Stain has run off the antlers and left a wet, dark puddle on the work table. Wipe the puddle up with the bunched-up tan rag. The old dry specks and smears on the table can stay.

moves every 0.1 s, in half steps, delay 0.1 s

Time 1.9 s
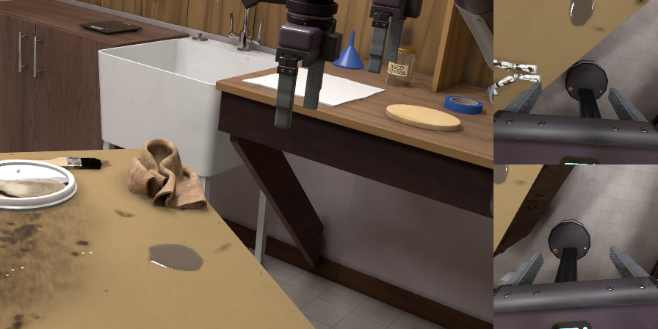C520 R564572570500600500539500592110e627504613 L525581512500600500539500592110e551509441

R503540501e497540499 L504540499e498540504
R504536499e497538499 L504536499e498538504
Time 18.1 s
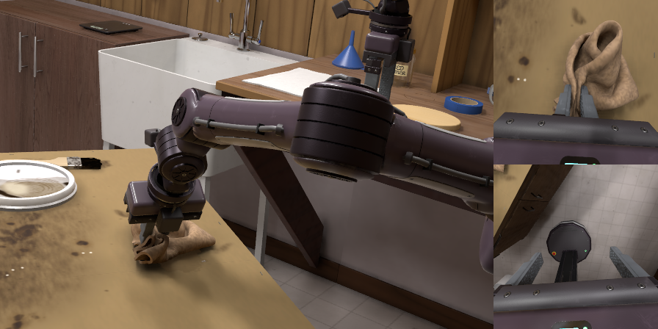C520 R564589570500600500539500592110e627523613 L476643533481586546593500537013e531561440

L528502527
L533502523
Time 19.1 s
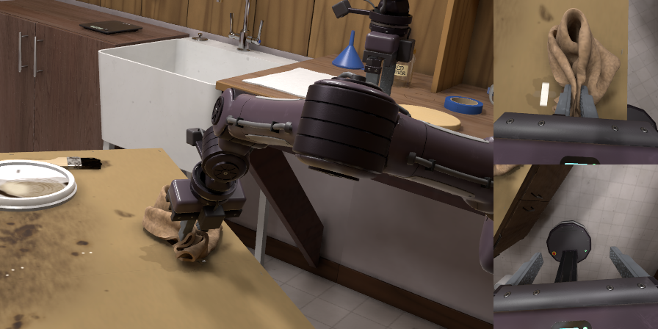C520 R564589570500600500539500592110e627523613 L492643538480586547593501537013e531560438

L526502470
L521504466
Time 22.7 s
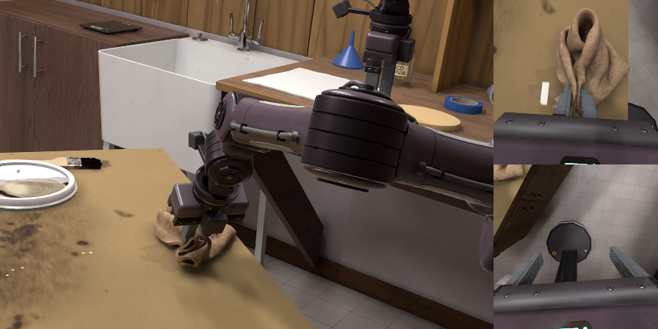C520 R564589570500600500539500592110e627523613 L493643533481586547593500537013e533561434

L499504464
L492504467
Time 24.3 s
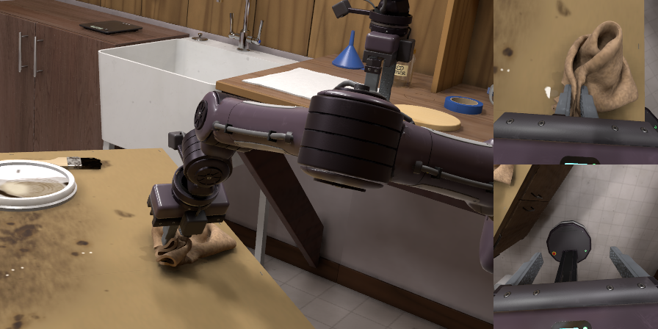C520 R564589570500600500539500592110e627523613 L485643531481586547593501537013e532562435

L508502502
L519502496
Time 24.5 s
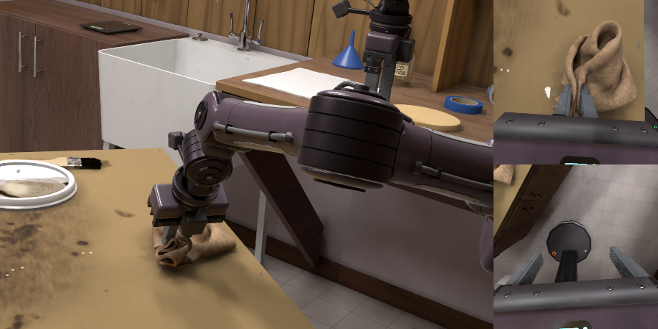C520 R564589570500600500539500592110e627523613 L485643531481586547593501537013e532562435

L532504493
L535504488
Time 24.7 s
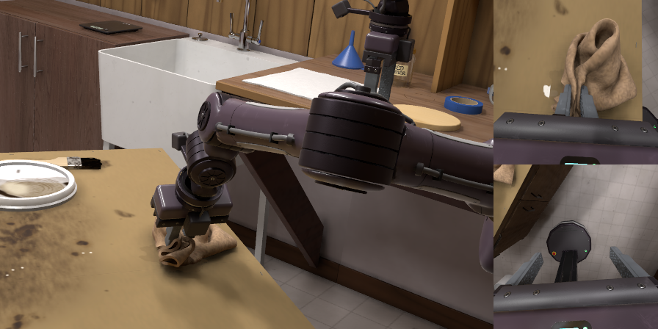C520 R564589570500600500539500592110e627523613 L487643531481586547593501537013e533562434

L537502484
L534502479e510498483
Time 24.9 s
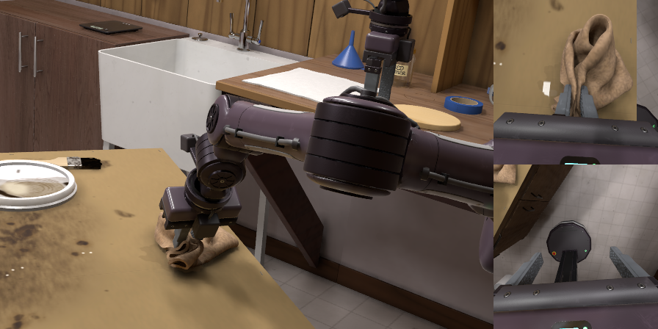C520 R564589570500600500539500592110e627523613 L490643530480586547593501537013e534562432

L532502476
L527502472
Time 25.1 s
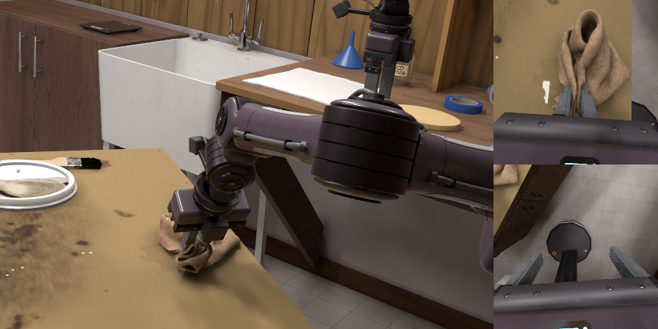C520 R564589570500600500539500592110e627523613 L493643528480586547593501537013e535562429

L522504465
L514504464
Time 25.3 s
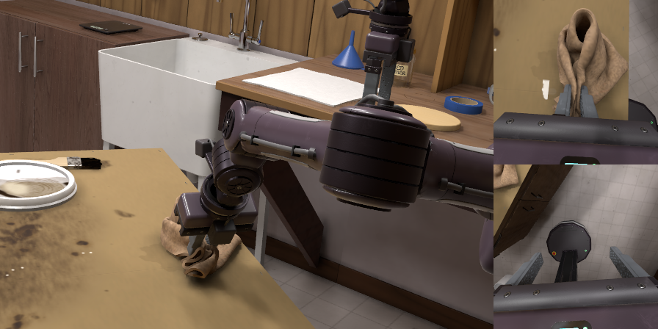C520 R564589570500600500539500592110e627523613 L496643525481586547593500537013e537563426

L507504464
L495506467
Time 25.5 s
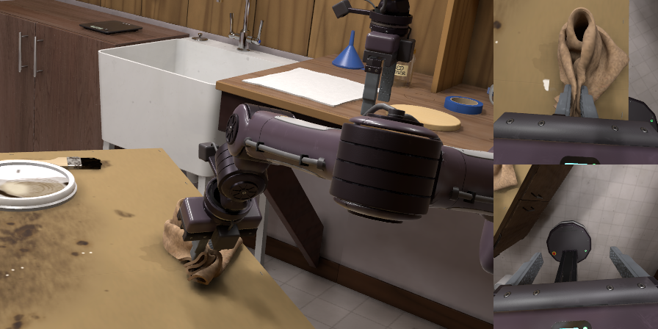C520 R564589570500600500539500592110e627523613 L497643521481586547593500537013e539564422

L483506475
L473506485
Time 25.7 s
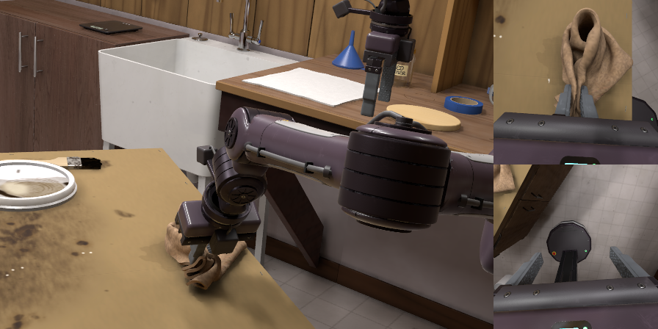C520 R565589570500600500539500592110e627523613 L496643518481586547593500537013e541565420

L465504492
L462504502
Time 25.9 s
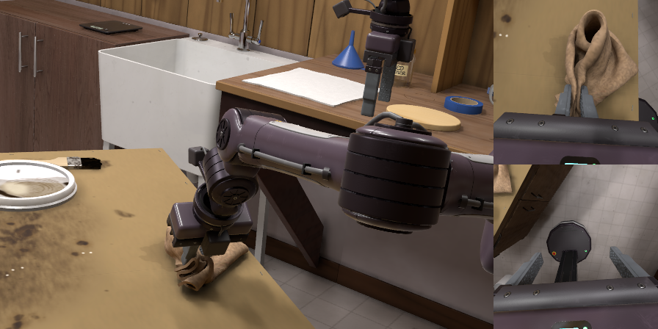C520 R565589570500600500539500592110e627523613 L493643517482586547593500537013e541565420

L464504508e483488529
L466502514
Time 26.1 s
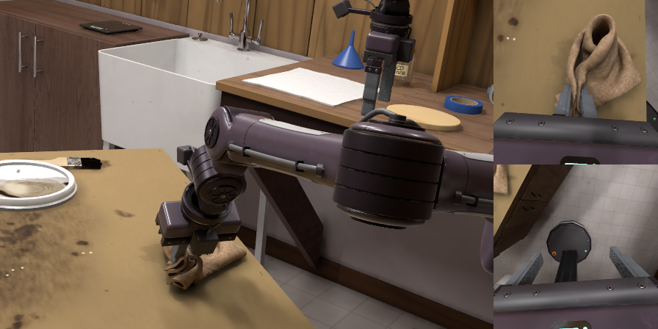C520 R564589570500600500539500592110e627523613 L489643517482586547593500537013e539565422

L468502517
L470502520
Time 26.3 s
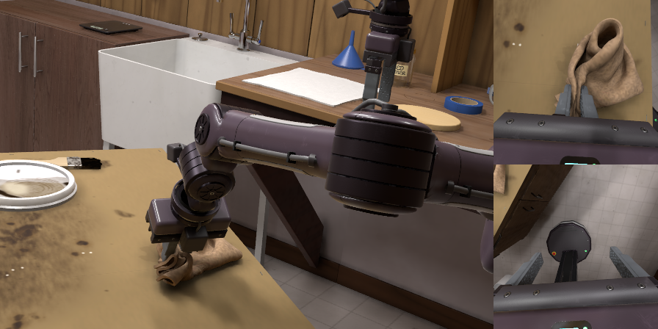C520 R564589570500600500539500592110e627523613 L485643519482586547593500537013e538563424

L471502522
L473502521
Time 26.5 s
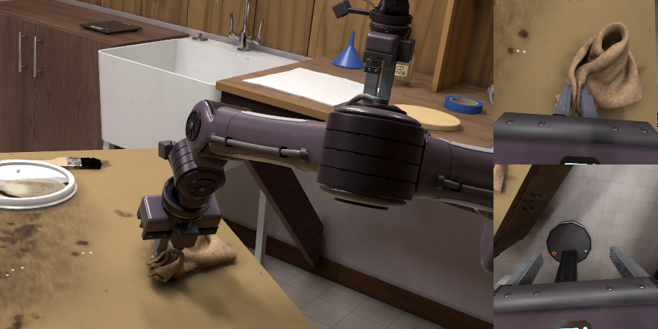C520 R564589570500600500539500592110e627523613 L482643521482587547593500537013e536563427

L474502523
L477502526
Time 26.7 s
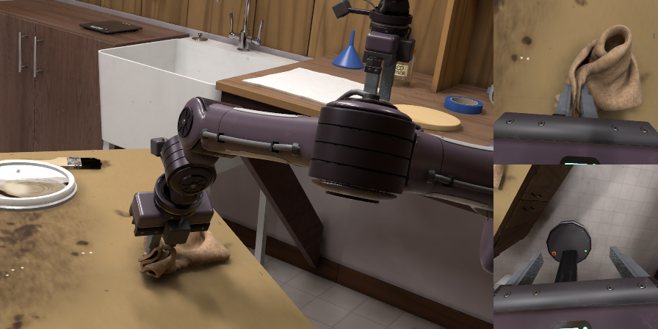C520 R564589570500600500539500592110e627523613 L479643523482587547593500537013e534563430

L479502529
L485502532
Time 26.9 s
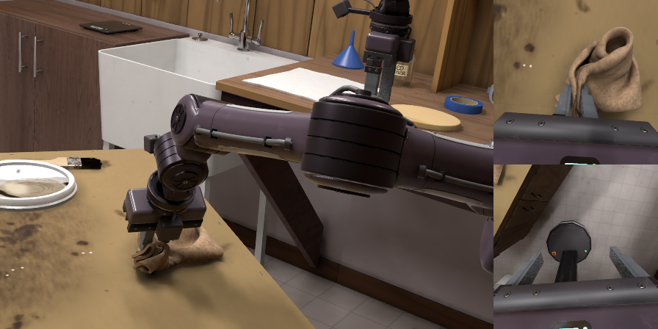C520 R564589570500600500539500592110e627523613 L476643526482586547593500537013e533563434

L492504535
L499502537
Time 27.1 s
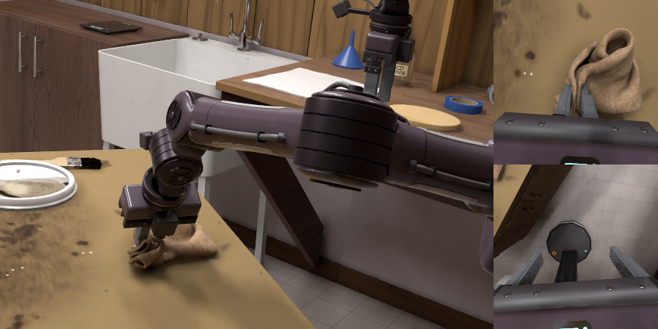C520 R564589570500600500539500592110e627523613 L474643529481587547593500537013e531563437

L506502537e491492536
L518502534e493492529
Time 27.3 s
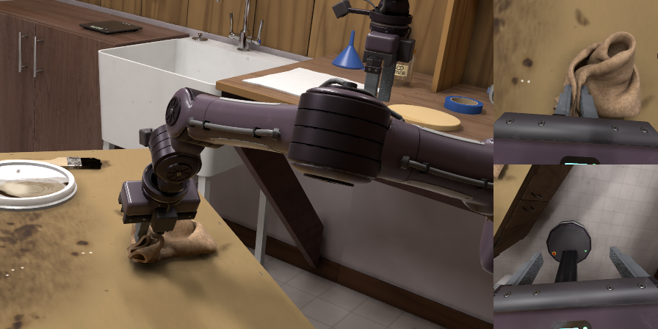C520 R564589570500600500539500592110e627523613 L474643533481587546593500537013e530563440

L528502530e494502519
L534504525
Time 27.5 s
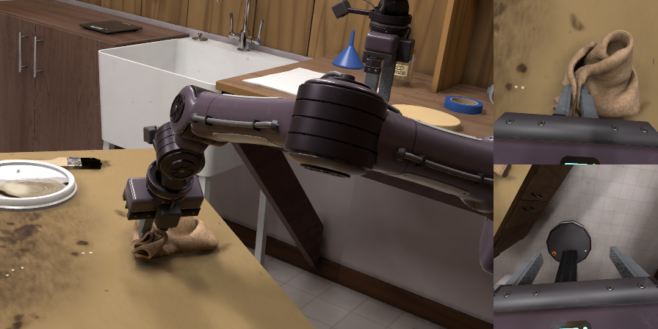C520 R564589570500600500539500592110e627523613 L476643536481586546593500537013e529561443

L536502521
L539502514
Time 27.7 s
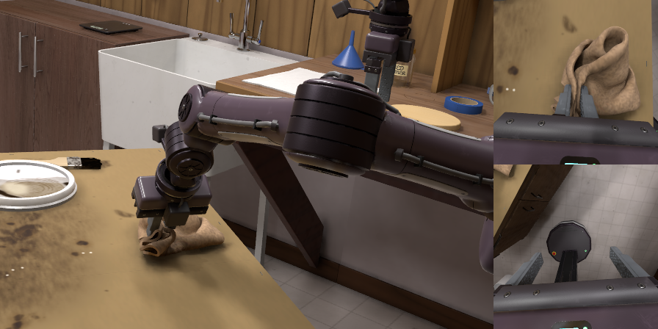C520 R564589570500600500539500592110e627523613 L479643538480586547593501537013e529562443

L542504508
L542504501
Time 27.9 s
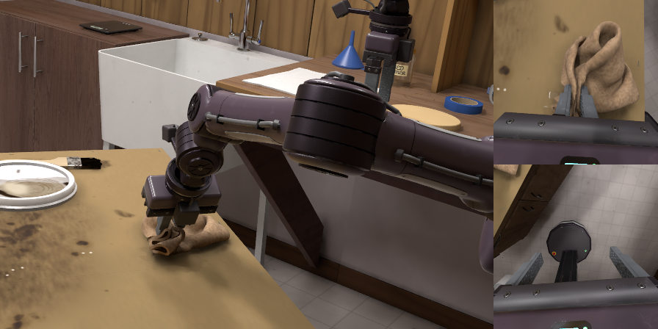C520 R564589570500600500539500592110e627523613 L483643540480586547593501537013e529562443

L542504493
L537504487
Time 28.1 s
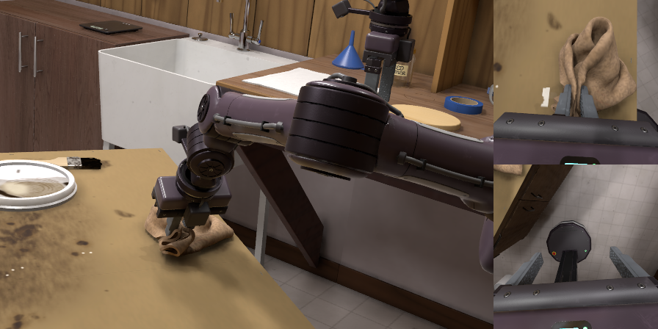C520 R564589570500600500539500592110e627523613 L486643540480586547593501537013e530562442

L535504481
L532504476e508498480
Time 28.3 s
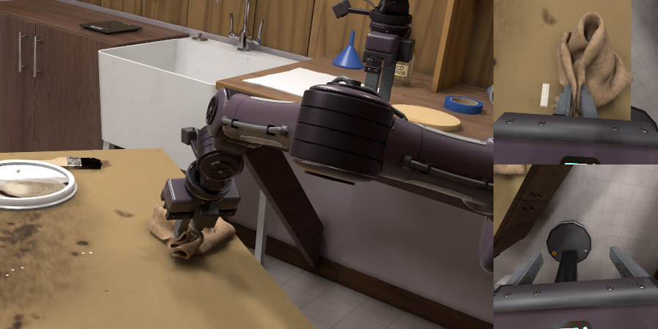C520 R564589570500600500539500592110e627523613 L490643538480586547593501537013e531562439

L528504471e510498479
L526504467e510504476
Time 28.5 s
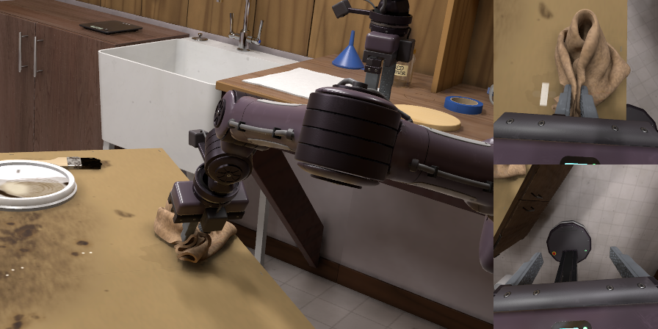C520 R564589570500600500539500592110e627523613 L493643536480586547593501537013e532562436

L524504464e512504472
L520504462
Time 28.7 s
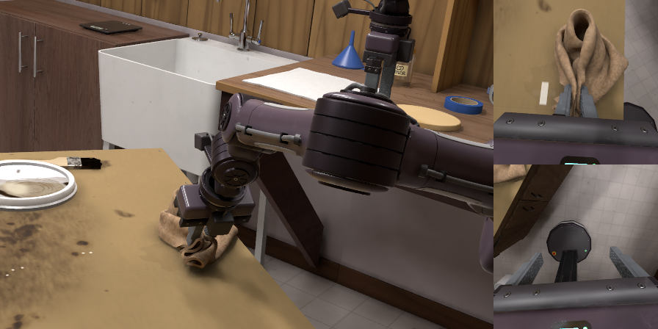C520 R564589570500600500539500592110e627523613 L495643533481586547593500537013e533562433

L517504461
L508504463
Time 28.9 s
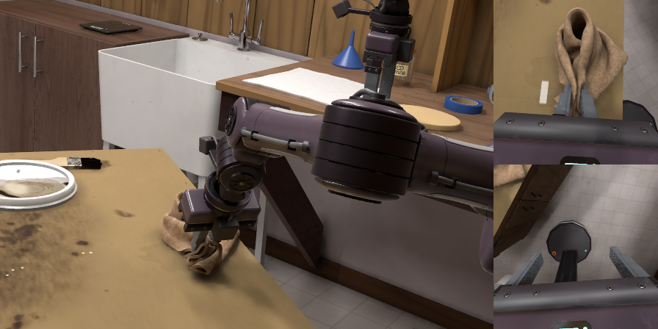C520 R564589570500600500539500592110e627523613 L497643529481586547593500537013e535562429

L499504464
L487504467
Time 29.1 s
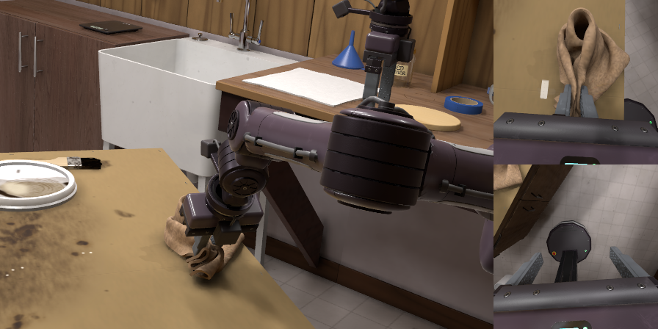C520 R564589570500600500539500592110e627523613 L497643525481586547593500537013e537563426

L478504471
L470502482
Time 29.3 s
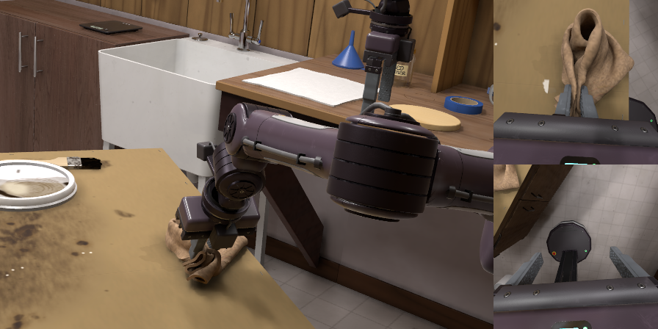C520 R565589570500600500539500592110e627523613 L496643522481586547593500537013e538564423

L467502491
L469504504
